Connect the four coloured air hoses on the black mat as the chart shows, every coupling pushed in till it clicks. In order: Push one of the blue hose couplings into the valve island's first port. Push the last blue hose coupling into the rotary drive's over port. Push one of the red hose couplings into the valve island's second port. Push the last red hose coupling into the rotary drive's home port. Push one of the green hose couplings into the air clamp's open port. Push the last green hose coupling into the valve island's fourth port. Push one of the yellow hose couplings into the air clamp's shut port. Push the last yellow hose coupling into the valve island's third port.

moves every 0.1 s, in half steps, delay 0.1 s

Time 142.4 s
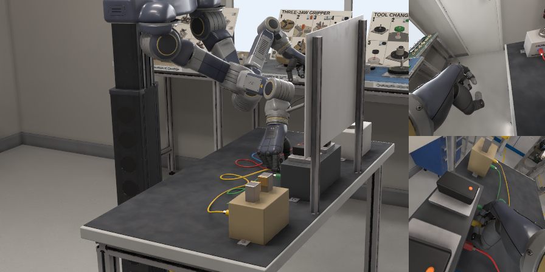C516 R551661693528596499445515418001t516535605i519557607m507545562r490543555l478542551e522612789 L583631850500597474400501503010t517471607i518435608m506457574r490460566l479461559e532632817

R522500491
R524500491
R521500492
R517498494
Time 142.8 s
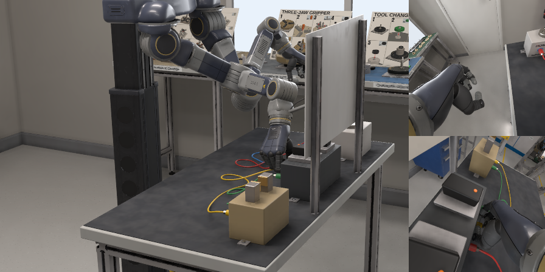C516 R553661692528596499445515418001t514535605i519557607m507545562r490543555l478542551e523612787 L583631851500597474400501503010t517471607i518435608m506457574r490460566l479461559e532632817

R517498494
R517498494501498497500
hold
R515500494499498498500
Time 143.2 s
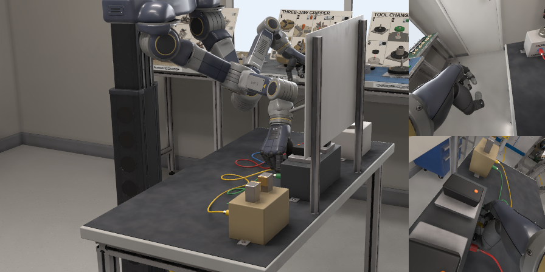C516 R554661692528596500445516418000t513536605i519557607m507545562r490543555l478542551e523612787 L583631851500597474400501503010t517471607i518435608m506457574r490460566l479461559e532632817

R510500498
R503498501
R497498503
R492500507
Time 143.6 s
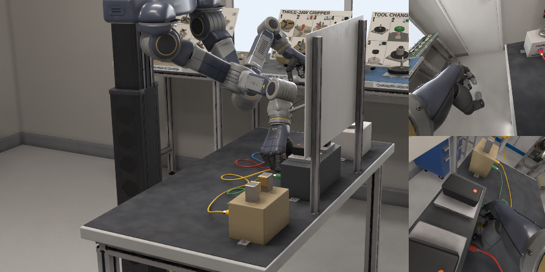C516 R553661692529596499445516418001t514536605i520557607m507545562r490543555l478542551e523612787 L583631850500597474400501503010t517471607i518435608m506457574r490460566l479461559e532632817

R492500507
hold
hold
Rt502511494i501489493
R497498503t500503498i500496498
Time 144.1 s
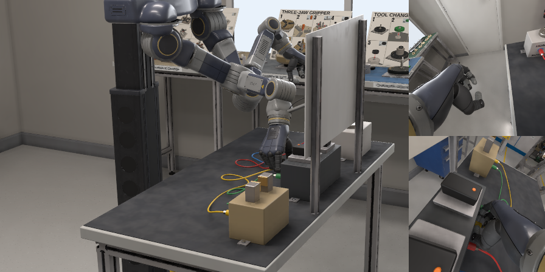C516 R553661693529596499446516417001t516535605i520557608m507545562r490543555l478542551e522612789 L583631850500597474400501503010t517471607i518435608m506457574r490460566l479461559e532632817

Rt500499500i500501500
Rt500497500i500502500
Rt500496501i500503499
R494494502t500495501i500504499m500500501
